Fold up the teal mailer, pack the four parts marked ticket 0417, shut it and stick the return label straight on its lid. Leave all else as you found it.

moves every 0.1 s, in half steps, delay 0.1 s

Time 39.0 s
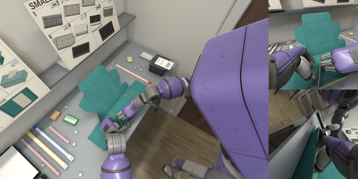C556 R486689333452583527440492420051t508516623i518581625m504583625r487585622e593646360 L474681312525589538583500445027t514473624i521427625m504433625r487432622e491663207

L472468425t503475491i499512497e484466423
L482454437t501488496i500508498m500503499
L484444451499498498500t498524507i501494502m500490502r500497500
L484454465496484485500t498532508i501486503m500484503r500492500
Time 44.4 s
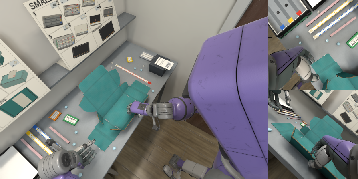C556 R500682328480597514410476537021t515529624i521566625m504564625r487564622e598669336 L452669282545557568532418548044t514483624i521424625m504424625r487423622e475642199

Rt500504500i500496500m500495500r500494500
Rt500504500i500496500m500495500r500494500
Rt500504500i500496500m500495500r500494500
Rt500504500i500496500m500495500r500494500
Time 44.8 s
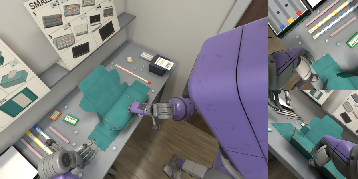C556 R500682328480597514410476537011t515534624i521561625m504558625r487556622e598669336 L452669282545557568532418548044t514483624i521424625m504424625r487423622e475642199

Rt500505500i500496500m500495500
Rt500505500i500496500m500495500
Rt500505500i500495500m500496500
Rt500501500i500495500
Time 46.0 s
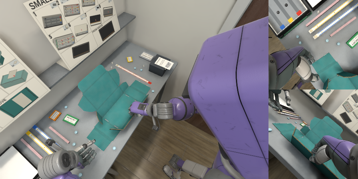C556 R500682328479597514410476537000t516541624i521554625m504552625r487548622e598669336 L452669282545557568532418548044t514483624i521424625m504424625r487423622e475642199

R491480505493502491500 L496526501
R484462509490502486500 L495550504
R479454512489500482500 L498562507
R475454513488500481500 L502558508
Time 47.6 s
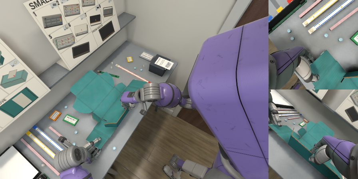C556 R493668332500600501408499539000t518540624i525553625m505551625r488549621e575662340 L456682290545557568532418548044t514483624i521424625m504424625r487423622e478649205

R521532488505504511500
R527540484508504512500
R524544483508504512500
R519550486508506514500
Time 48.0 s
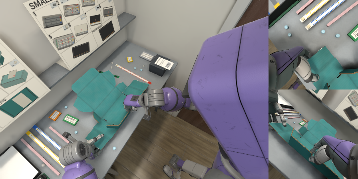C556 R497674329493600505409491541000t518540624i525553625m505551625r488548621e586666338 L458682292545557568532418548044t514483624i521424625m504424625r487423622e478649206

R516548489508504512500
R511530495504502507500
Ri495482490r501496498
hold
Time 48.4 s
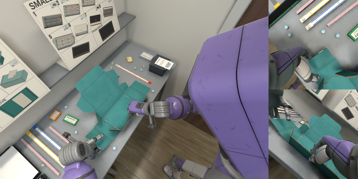C556 R499682328485598510411482543000t517540624i525553625m505551625r488548621e593669335 L458682292545557568532418548044t514483624i521424625m504423625r487423622e478649206

hold
R501496502t500524490i499488495m500494497r500498499
R501490502t500508497i501496499m500498499r500499500
R498490501500502500500t500499500i502501500m500501500r500501500
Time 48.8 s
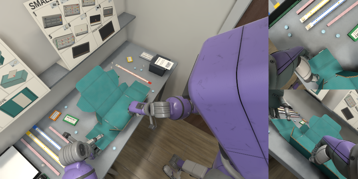C556 R500681328486598510411483543000t517540625i520553624m505551625r488548621e593669336 L458682292545557568532418548044t514483624i521424625m504423625r487423622e478649206

Rt500499500i501501500m500501500r500501500
Rt500499500i501502500m500502500r500502500
Rt500499500i501502500m500502500r500503500
Rt499495500i501506500m500507500r500508500
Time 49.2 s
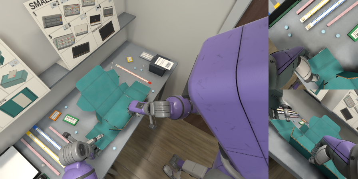C556 R499680328486598510412483543002t517537625i522555625m505553625r488550621e592669335 L458682292545557568532418548044t514483624i521424625m504423625r487423622e478649206

R499500504499500498500t499489499i500512500m500511499r500516501
R491504519493506490500t498485499i499517501m500512499r500519501
R480510533486514479500t499483500i499519501m500514500r500520500
R474510541482518474500t499482500i499519501m499516501r500519500
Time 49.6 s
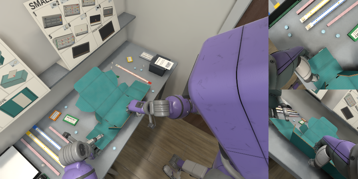C556 R498681330491599507412489547026t516525624i522569625m505564624r488567622e587668336 L458682292545557568532418548044t514483624i521424625m504423625r487423622e478649206

R476512540482516474500t500482500i500519500m499519501r500514500
R476524532487510483500t500482500i500519500m499521501r500519500
R476536519t500485500i500514500m500519500r500516500
R486526510i500507500m500515500
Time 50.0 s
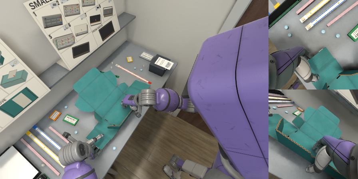C556 R494685337506600496417508555071t515504625i521593626m504587626r488589622e579666336 L458682292545557568532418548044t514483624i521424625m504423625r487423622e478649206

R495512504m500509499
R499518502
R499532502499500498500
R499526502492500488500
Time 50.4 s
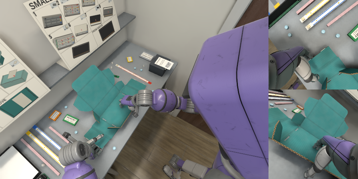C556 R492688338505600497417506555085t515496624i521596626m504596624r488597622e579666336 L458682292545557568532418548044t514483624i521424625m504423625r487423622e478649206

R499520504484500473500t500501500m500505501
R495518505480500466500 Li499500500
R497518505480500466500
R499520502480500468500t500501500i500501499
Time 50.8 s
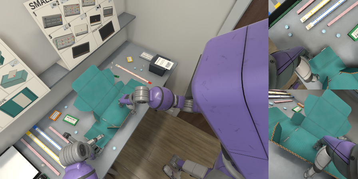C556 R491686339516598489418519554083t515497624i521595626m504595625r488597622e571663337 L458682291545557568532418548044t514483624i521423625m504423625r487423622e478649206

R501520502482500468500i500502499m501506501
Li501500500
R506526498491500484500m501507501
Ri500503500
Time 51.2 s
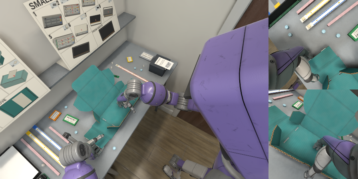C556 R490685339526595482421532553083t515497624i521595625m504595625r488597622e566660337 L458682292545557568532418548044t514483624i521423625m504423625r487423622e478649206

Rt500501500
Rm501508501
hold
Rt500501500i499504500m501509501 L497500503
L495500505
Lr501501500
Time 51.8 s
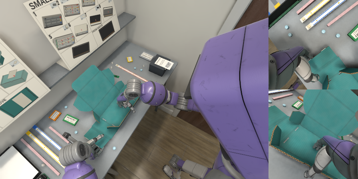C556 R490685339526595482421532553083t515498624i521595626m504595625r488597622e566660337 L458682292545557568532418548044t514483624i521423625m504423625r487423622e478649206

L497502503
Ri499504499m501509500
Ri499505499m501510500
L498486509499498498500
Rt499500501 L497458520499492498500
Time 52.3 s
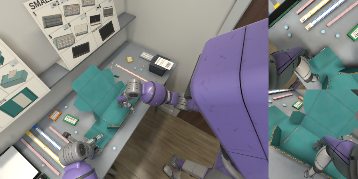C556 R490685339526595482421532553083t515498624i521595625m504595625r488597622e566660337 L458681292545557568531418548044t514483624i521423625m504423625r488423622e478649207

L501442531500490500500
Rm501510500 L509446537r499501499
Ri499505499 L516452541i500501500
Rm501510500 L518454543e480474531
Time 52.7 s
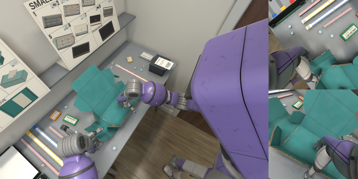C556 R490685339526595482421532553086t514495625i521596625m504596625r488597622e566660337 L460669299542557571529418549045t514483624i521423625m504423625r487424621e475647214

Rt501503501i500499501m500501501r500496500 L519468530504508507500i499502500m500502500r500499500e479472508
Rt501508502i500495501m500498501r500494500 L515486510511520524500e492486479
Rt501513502i500493501m500496500 L513500496516528535500m501502500
Rt501516502i500492501m500496500 L512504492517530537500i500502500
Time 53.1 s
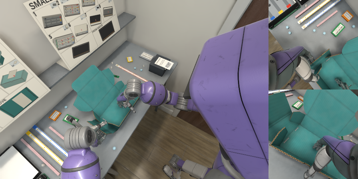C556 R490685339526595481421532552081t515498626i521594626m504594625r488592622e566660337 L464665302541559569547421539044t514483624i521422626m504424625r487423621e473644211

Rt500515501i500492501 L512506490517530537500i500503500m500499500
Rt500509500m500498500r500498500 L514506490517532539500e519512449
Rt500501499i500495500 L512506490519532538500
Rt500496499i500496500r500497500 L510508491519532538500
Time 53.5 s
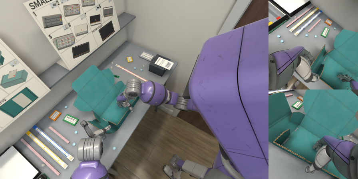C556 R490685339526595481421532553067t515509626i521593626m504591625r488590622e566660337 L466666299540562568574435515044t514483624i521423626m504423625r487423621e476645200

Rt500495499r500497500 L507508490517532539500
Rm500499500r500496500 L509508489517530539500
Rt500497499 L508510491519530538500i501503499
L506510492519530536500
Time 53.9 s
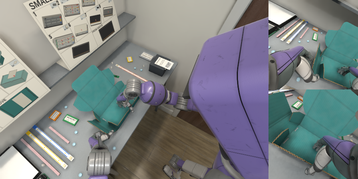C556 R490685339526595481421532552073t515504625i521593625m504590625r488586622e566660337 L468668297538564567590459489044t514483624i521424626m504423625r487423621e480645189

L505510490517530539500
Rm500499500r500499500 L504510491517530539500i500501500
L502510491517530537500
L500510492517532539500
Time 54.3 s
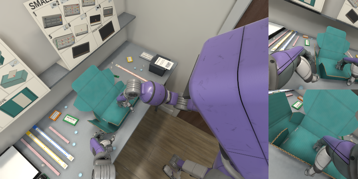C556 R490685339526595481421532552074t515502624i521593625m504589625r488585622e566660337 L469670295534566567593488464043t514483624i521425625m504423625r487423621e484642179

Rr500499500 L487510504513524525500t501502500i500497500m500498500r500498501
L459508524504510505500
L439504542495500491500t500504500i500493500m500496500r500496500
L434504546492498486500i500494500e461498561
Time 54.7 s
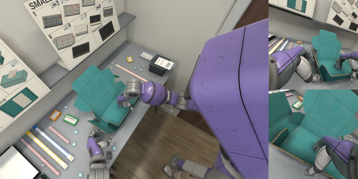C556 R490685339526595481421532553074t515502624i521593625m504589625r488584622e566660337 L462671299536566566589498454048t515485624i521422625m504421625r487421622e482641182

L437508543498502480500t500505500i501492500m500496500r500496500e464496556
L443512539512508470500t501506500i501492500m500495500r500495500e474500549
L445518534523510462500t501505500i500495500
L443516535528508461500t502508500i500495500m500493500r500493500
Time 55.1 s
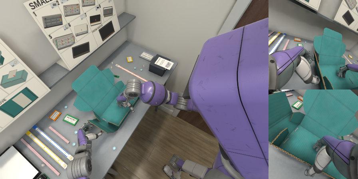C556 R490685339526595481421532553074t515502624i521593625m504589625r488584622e566660337 L450673307552552568584482449061t514491624i521413625m504416625r487415622e476641193

Rt500500501 L446520536528508461500i500498500m500496500r500496500
L450520537528510461500t502510500i500494500m500492500r500492500
L465516529523508471500t502508500
Rt500501500 L484506515513502486500
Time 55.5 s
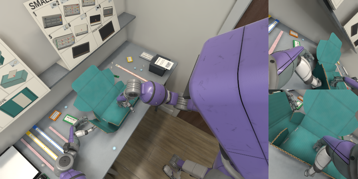C556 R490685339526595481421532552076t515500625i521593625m504589625r488584622e566660337 L441675314567522571574472439079t514502624i521408625m504408625r487407622e477650211

hold
Lt502499500
L498504501
Lt502498501
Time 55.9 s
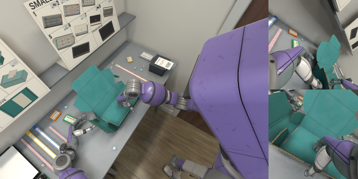C556 R490685339526595481421532552076t515501625i521593625m504589625r488584622e566660337 L440675314567520571574472438082t515504624i521407625m504407625r487406622e478651212

Lt502497501
Lt502496501
L499504511498504494500t501499501i500497500m500497500r500497500
L501506525499510482500
L502508537499516473500t501503500i500494500m500494500r500494500
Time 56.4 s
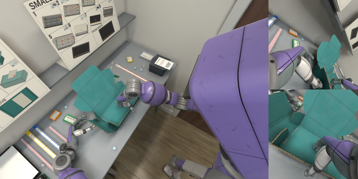C556 R490685339526595481421532553076t515501625i521593625m504589625r488584622e566660337 L441676315570518570571469437083t515504625i521405625m504405625r487405622e477650217

L503510539499518473500t501503500
L511506547501516473500
L522502556501514475500
L532496545501512483500t500494500i500505500m500505500r500505500
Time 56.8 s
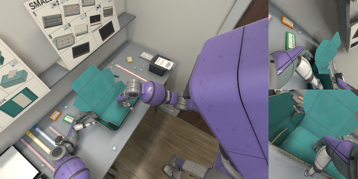C556 R490685339526595481421532553076t515500625i521593625m504589625r488584622e566660337 L443676324580502560555456429094t515509624i521400625m504400625r487400622e476645238

L535492519505508495500
L534494494507502504500t500490500i500506500m500505500r500505500
L535492486509502508500t500495500i500501500m500505500r500505500
L531492491504498507500t500494500m500505500r500505500
